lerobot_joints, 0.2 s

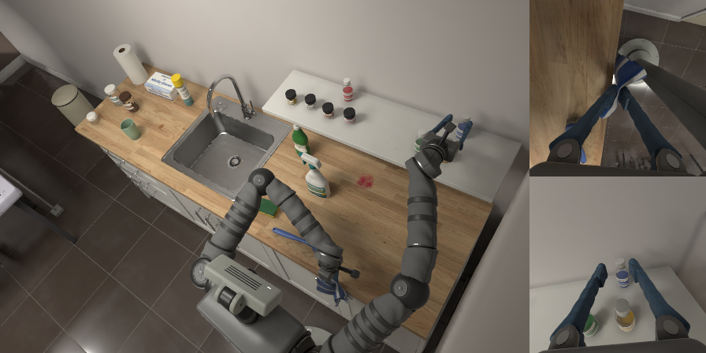R joints 126 21 -111 54 92 -47 55, 860 -187 1437, 96 7 -28, 7 -100 0, 44. L joints 111 7 -109 117 -95 78 -5, 326 -50 968, -7 0 -100, -99 -9 7, 3. Camera 1 -478 2527, 28 51 -81, 65 -73 -23
{"right_j1.pos": 125.6, "right_j2.pos": 20.5, "right_j3.pos": -111.3, "right_j4.pos": 53.5, "right_j5.pos": 91.6, "right_j6.pos": -46.7, "right_j7.pos": 54.5, "right_grip.pos": 36, "left_j1.pos": 111.2, "left_j2.pos": 7.4, "left_j3.pos": -108.6, "left_j4.pos": 116.8, "left_j5.pos": -94.6, "left_j6.pos": 78.2, "left_j7.pos": -5.3, "left_grip.pos": 2}

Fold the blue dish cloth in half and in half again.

{"right_j1.pos": 125.6, "right_j2.pos": 20.5, "right_j3.pos": -111.2, "right_j4.pos": 53.5, "right_j5.pos": 91.6, "right_j6.pos": -46.7, "right_j7.pos": 54.4, "right_grip.pos": 36, "left_j1.pos": 107.3, "left_j2.pos": 9.7, "left_j3.pos": -110.6, "left_j4.pos": 107.4, "left_j5.pos": -90.3, "left_j6.pos": 79.8, "left_j7.pos": -19.0, "left_grip.pos": 0}
